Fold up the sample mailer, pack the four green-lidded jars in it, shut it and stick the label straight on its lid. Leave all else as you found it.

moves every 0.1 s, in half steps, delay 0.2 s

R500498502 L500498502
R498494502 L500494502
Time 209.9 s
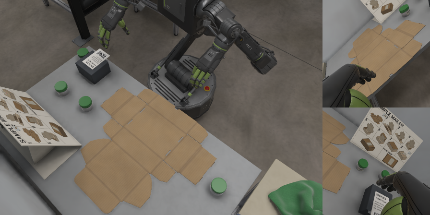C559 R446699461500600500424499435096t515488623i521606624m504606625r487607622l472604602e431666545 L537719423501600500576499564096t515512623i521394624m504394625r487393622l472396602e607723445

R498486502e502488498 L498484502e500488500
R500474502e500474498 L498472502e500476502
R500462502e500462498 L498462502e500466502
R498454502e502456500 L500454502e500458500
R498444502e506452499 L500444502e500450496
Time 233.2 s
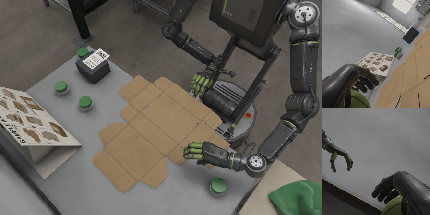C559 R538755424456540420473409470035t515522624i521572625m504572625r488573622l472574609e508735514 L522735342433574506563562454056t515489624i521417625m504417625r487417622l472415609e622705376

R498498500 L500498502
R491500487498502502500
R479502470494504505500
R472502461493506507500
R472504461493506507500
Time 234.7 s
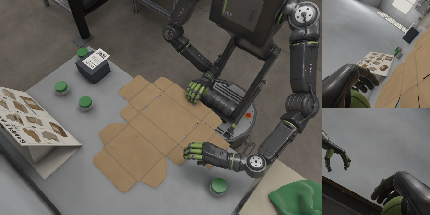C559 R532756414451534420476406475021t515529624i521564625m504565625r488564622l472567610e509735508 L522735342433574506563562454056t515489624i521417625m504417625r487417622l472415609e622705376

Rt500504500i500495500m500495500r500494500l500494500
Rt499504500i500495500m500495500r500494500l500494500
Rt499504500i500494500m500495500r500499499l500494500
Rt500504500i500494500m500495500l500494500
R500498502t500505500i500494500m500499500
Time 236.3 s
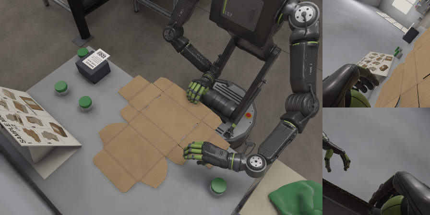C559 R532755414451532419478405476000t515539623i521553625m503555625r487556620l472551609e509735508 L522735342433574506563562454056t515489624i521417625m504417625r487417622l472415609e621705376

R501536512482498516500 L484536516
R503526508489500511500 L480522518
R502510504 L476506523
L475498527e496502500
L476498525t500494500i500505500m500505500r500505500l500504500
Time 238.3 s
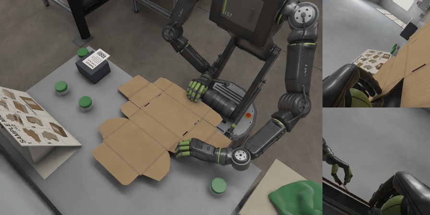C559 R532757417452526416482404480000t515539623i520553625m503555625r487556620l472550609e509735508 L513743349433574504565562456006t516458620i521439623m504436623r487435622l472433610e618709379

Rt502519492i499488495l499499500 Lt501492497i500508498m500503500r500503500
Lt501491497m500503500r500503500l500503500
Lt501490496i500508497m500504499r500503500
L500496502t501489496i500509497l500502500
Lm500504499r500502500
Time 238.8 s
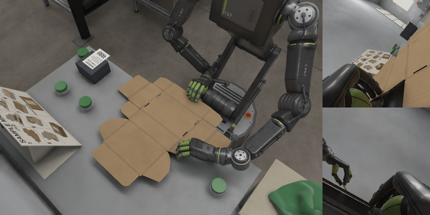C559 R532757417452526416482404480000t515539623i519553625m503555625r487556620l471550609e509735508 L513743350433574504565562456003t516458620i521441624m504439624r487440622l472438610e617710379

Ll500501500
Lt501489496m500505499l500502500
Lr500501500
R500498502502500498500 L496498504495502494500t501488495i499509497
R500494502 L491498509486504481500m501505498r500501500
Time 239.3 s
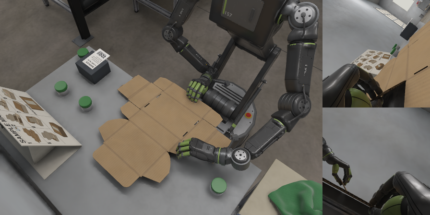C559 R532757417452526416482404480000t515539623i519553625m503555625r487556620l471550609e509735508 L513743350433574504565562456002t516457621i521441624m504439624r487443622l472441610e618710379

R500490504504500496500 L487496511481506474500i499509497m501505498r500501500l500501500
R500490504504500496500 L487496513481506472500r500501500
R500492502 L488496515479506472500i500510497
R500496502500500498500 L486494516477506474500
L482494518477506474500
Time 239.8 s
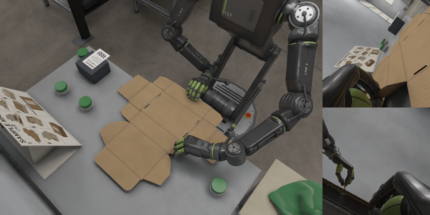C559 R532756417453530417481405477000t514539623i519552625m503554625r487556620l471550610e508734509 L511744351448586496573541445000t516456621i521442624m504441624r487444622l472442610e615702374

L482494520477508474500t502488496m500504499r500501500
L482494522477508474500m500504499l500501500e469458489
L484498522475506474500i499510496
Rt501510497i500494498m501497499l500499500 L488500517480504482500t502488495i499511496m500505498r500501500
Rt500501500i500499500m500499500l500499500 L495502511491502491500
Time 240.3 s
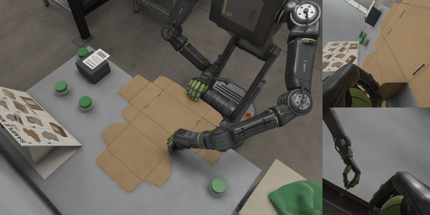C559 R532755417453530417480405477000t514539623i519552625m503554625r487556620l471550610e508734509 L507743354469593478575509435000t516456621i521442625m504441625r487445622l472443610e608691371

Rt500498500i500502500m500502500r500502500l500503500
R500500500t500497500i500504500m499504500r500505500l500504500
Rt500494500i500510500m500508500r500507501l499515500
Rt501493500i501510500r500505501l500513500
Rt501496500i501506500m501504500l501507499
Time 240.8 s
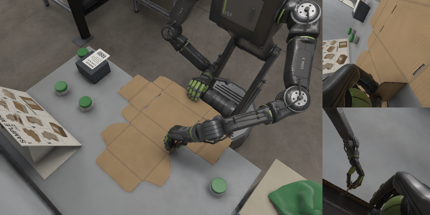C559 R532756417453530417480405477006t514536624i519556625m503557625r487559620l471554610e508734509 L506743355475592471575500433000t516455621i521442625m504441625r487446622l472444610e606690371

Ri501501500l502503499
R500498502t500492500i501508500m500508500r500509500l500509500
Rm500508500l500510500
Ri500506500l500507500
Ri500502500
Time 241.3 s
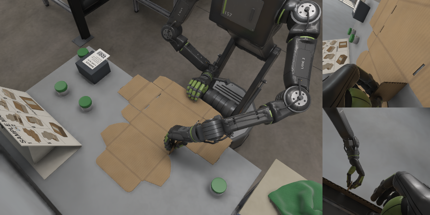C559 R532756417453530417480405477025t515527624i521567625m504567625r487567621l472569609e508734509 L506743355475592472575500433000t516455621i521442625m504442625r487446622l472444610e606690371

hold
hold
R514496519506500495500t500499500i500501500m500501500r500501500l500501500
R539490546516500484500
R541480548524498479500t500496500i500503500m500504500r500504500l500503500
R516470520528492483500i500503500
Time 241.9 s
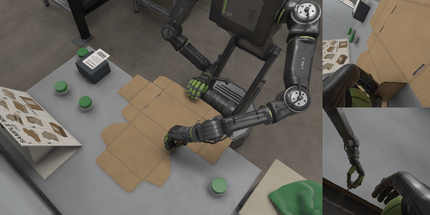C559 R535755420454534418477406474034t515523624i521571625m504571625r487572621l472574609e508735513 L506743355475593472575500433000t516455621i521442625m504442625r487446622l472444610e606690371

R493462495529488485500t501495500i500505500m500505500r500505500l500505500e457478509 L500504502
R484460482529488485500e451472497
R482460480529486487500t500495500i500505500m500505500r500505500l500505500
R480460480529486487500
R476468478529486489500t500495500i500504500m500504500r500504500l500504500
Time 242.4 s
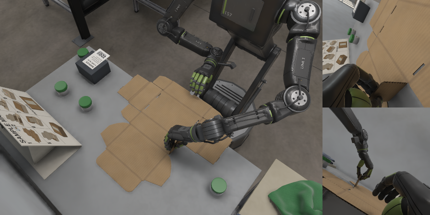C559 R537748422468562428466422448045t515517624i521577625m504577625r487577621l472579609e498729516 L506743356475593472574500433000t516455621i521442625m504442624r487446622l472444610e606690371

R473482475529482493500
R467492471528480495500t500496500i500503500m500503500r500503500l500503500
R465498470528480497500
R465500470528478499500t500497500i500503500m500503500r500503500l500503500e447440473
R463502470530478499500e449434469
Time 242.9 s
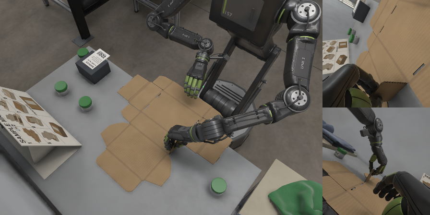C559 R530743415484582445472442423056t515511624i521582625m504582625r487583621l472585609e486718512 L506743356475593472574500433000t516455621i521442625m504442624r487446622l472444610e606690371

R463502470530480497500t500497500i500503500m500503500r500503500l500503500e455434471
R463502470528480497500e462434468
R465502470528478499500t500497500i500503500m500503500r500503500
R465502470530478499500l500501500
R464502468530480497500t500497500i500503500m500503500r500503500l500502499
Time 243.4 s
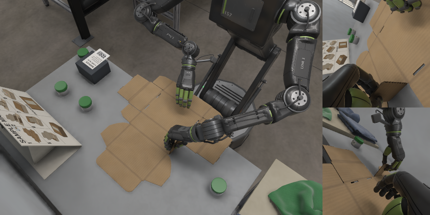C559 R520744407494594467489466407063t515508624i521586625m504586625r487586621l472589609e474700503 L506743356475593472574500433000t516455621i521442625m504442624r487446622l472444610e606690371

R464502468528480497500
R465502470528478497500t500497500i500503500m500503500r500503500l500503499
R465502470528478497500
R473510475522484498500e505456453
R489528489e507488473
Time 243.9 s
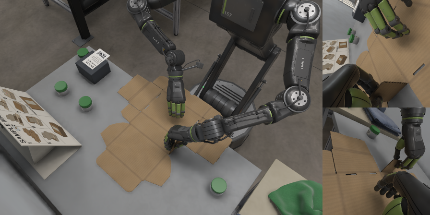C559 R510746399499600493509493401071t515504624i521590625m504590625r487590621l473590609e471682490 L506743356475593472574500433000t516455621i521442625m504442624r487446622l472444610e606690371

R500542502e507518493
R502546504
R501538506
R499538510
Rt500501501i500503500m501503501
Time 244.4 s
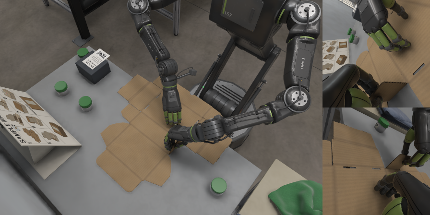C559 R508751395500600498514498401071t515502624i521588625m504588625r487591621l472593608e472682486 L506743356475592471575500433000t516455621i521442625m504442625r487446622l472444610e606690371

Rm501504501
Ri500504500m501505501
Rt500502501i500505500 Lt503486494i499513495m500506497r500501500l500501500
R499534510504500502500m500506502
R499532510i499506500 L505500506497502506500
Rt500502500m500507502 L512492515490502515500i500513495
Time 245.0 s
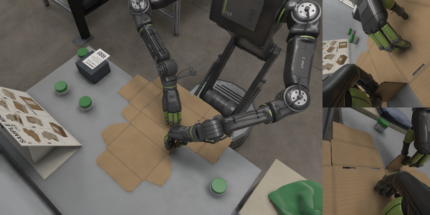C559 R508751395500600498514498401071t515502625i521589625m504588625r487591621l472593608e472682486 L506743356475592472575500433000t516455621i520442625m504442624r487446622l472444610e606690371

L518484522484502522500t504485493
Rt499501500m500506501 L523482528484504524500
Rt500506500i500496500m500503501 L525484532486506522500
Rt500510501i500493501m500501501 L530488535488506519500
L532492539495508511500
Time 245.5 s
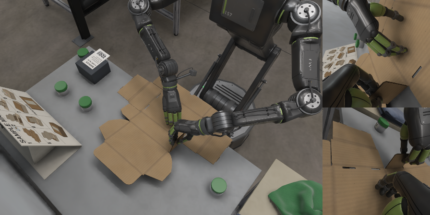C559 R508751395500600498514498401075t516501624i520594625m504587624r487591621l472593608e472682486 L510739360458582461572505431000t516456621i521443625m504442624r487447622l472444609e620693370

Rt500509501i500494501 L532498539506510495500
Rt500508500i500495500 L530506537510510483500e510486495
Rt500510500i500494500 L530516535510508479500e501486494
Rt500511501 L528526535510504479500
Rt500510501 L528534533508502481500t504483492m500503500r501505498l501501500
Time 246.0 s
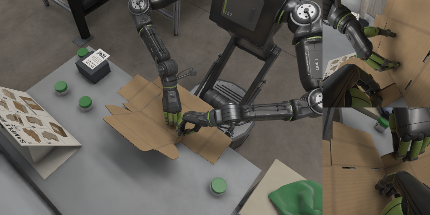C559 R508751395500600498514498401074t516501624i520593625m504587624r487591621l472593608e472682486 L517738369457583465567503426000t515457622i521444625m504444623r487445622l472444609e627691369

Rt500507501m500502501 L520532522505500485500
Rt500505500i501497500 L511522509501500492500
Rt500504500i501498500 L504514502
Rt500503500
hold
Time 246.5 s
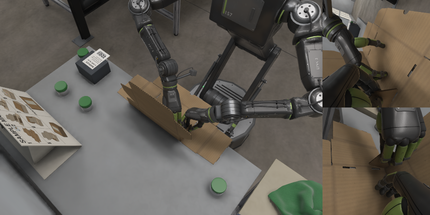C559 R508751395500600498514499401073t516502624i521592625m505588624r487591621l472593608e472682486 L521743374464587467566499425000t516456622i521444625m504444624r487445622l473445609e627691369

Rm499502501 L502514500t506473485i499518492m501506498r501505498
L502520498t506469482i499520491m501507497
L502526498m501507497
Rt500502500m500502501 L501532494i499521490m500508497
L499536490i501522490
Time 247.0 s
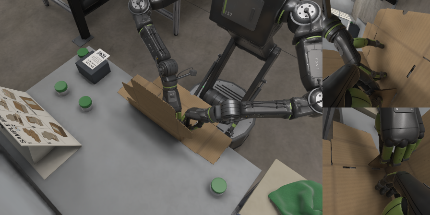C559 R508751395499600498514498401073t515502624i521592625m504589624r487591621l472593608e473682485 L521743375464587468566499425000t516455621i519443625m504444624r488446622l473445609e627692369

L499538488t504471482i500521490m500509496
R501510512502502500500t500501501i500498501 L499536486502498498500
R504476520500504498500t500499501i500499501m500502501r500502500l500501499 L498534484
R514458523492508499500t500499500r500501500l500501500
R527468527480516500500t500499500
